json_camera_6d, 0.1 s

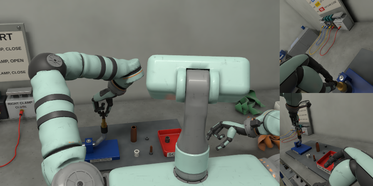R 246 164 993, -70 72 5, -44 -48 76, 26, tips 13 13 104, 13 66 105, 5 37 62. L -130 73 1048, -1 85 53, 100 0 3, 0, tips 12 -30 104, 15 -46 106, 5 -37 55. Base. Camera 805, 1 -85 -52
{"right": {"position": [0.246, 0.164, 0.993], "rotation": [-0.568, -0.509, -0.647, -0.439, -0.478, 0.761], "gripper": 0.026, "thumb": [0.013, 0.013, 0.104], "index": [0.013, 0.066, 0.105], "middle": [0.005, 0.037, 0.062]}, "left": {"position": [-0.130, 0.073, 1.048], "rotation": [-0.026, -0.526, 0.850, 1.000, -0.004, 0.028], "gripper": 0.000, "thumb": [0.012, -0.030, 0.104], "index": [0.015, -0.046, 0.106], "middle": [0.005, -0.037, 0.055]}, "base": [0.000, 0.000, 0.000]}

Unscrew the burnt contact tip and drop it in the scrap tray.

{"right": {"position": [0.246, 0.164, 0.994], "rotation": [-0.567, -0.509, -0.647, -0.439, -0.478, 0.761], "gripper": 0.026, "thumb": [0.013, 0.012, 0.104], "index": [0.013, 0.066, 0.105], "middle": [0.005, 0.037, 0.062]}, "left": {"position": [-0.129, 0.073, 1.049], "rotation": [-0.465, -0.469, 0.751, 0.885, -0.235, 0.402], "gripper": 0.000, "thumb": [0.014, -0.038, 0.101], "index": [0.015, -0.036, 0.102], "middle": [0.005, -0.037, 0.054]}, "base": [0.000, 0.000, 0.000]}
